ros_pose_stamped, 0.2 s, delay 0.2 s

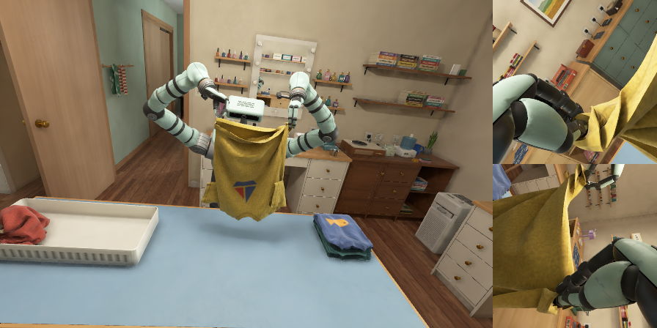R 466 -124 1328, 58 0 -82, 27 94 20, 0, tips 13 34 106, 20 40 105, 6 41 107. L 469 146 1326, 28 0 -96, -92 27 -27, 0, tips 15 -42 100, 19 -50 106, 4 -41 103. Base. Camera 1271 -110 1514, -91 12 -41, 8 99 11
right_pose: {position: {x: 0.4661, y: -0.1238, z: 1.3284}, orientation: {x: 0.163, y: 0.939, z: 0.053, w: 0.297}}
right_gripper: {position: 0.0000}
right_thumb: {thumb_x: 0.0132, thumb_y: 0.0342, thumb_z: 0.1058}
right_index: {index_x: 0.0198, index_y: 0.0397, index_z: 0.1047}
right_middle: {middle_x: 0.0058, middle_y: 0.0411, middle_z: 0.1073}
left_pose: {position: {x: 0.4687, y: 0.1464, z: 1.3261}, orientation: {x: -0.596, y: 0.790, z: -0.085, w: 0.113}}
left_gripper: {position: 0.0000}
left_thumb: {thumb_x: 0.0150, thumb_y: -0.0418, thumb_z: 0.1004}
left_index: {index_x: 0.0186, index_y: -0.0498, index_z: 0.1056}
left_middle: {middle_x: 0.0041, middle_y: -0.0409, middle_z: 0.1026}
base: {forward: 0.0000, left: 0.0000, turn_left: 0.000}

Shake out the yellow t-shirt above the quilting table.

right_pose: {position: {x: 0.4658, y: -0.1238, z: 1.3286}, orientation: {x: 0.163, y: 0.939, z: 0.053, w: 0.297}}
right_thumb: {thumb_x: 0.0153, thumb_y: 0.0584, thumb_z: 0.0958}
right_index: {index_x: 0.0164, index_y: 0.0289, index_z: 0.0998}
right_middle: {middle_x: 0.0039, middle_y: 0.0320, middle_z: 0.1025}
left_pose: {position: {x: 0.4686, y: 0.1464, z: 1.3263}, orientation: {x: -0.596, y: 0.790, z: -0.085, w: 0.113}}
left_thumb: {thumb_x: 0.0183, thumb_y: -0.0677, thumb_z: 0.0820}
left_index: {index_x: 0.0157, index_y: -0.0209, index_z: 0.0896}
left_middle: {middle_x: 0.0040, middle_y: -0.0340, middle_z: 0.0979}
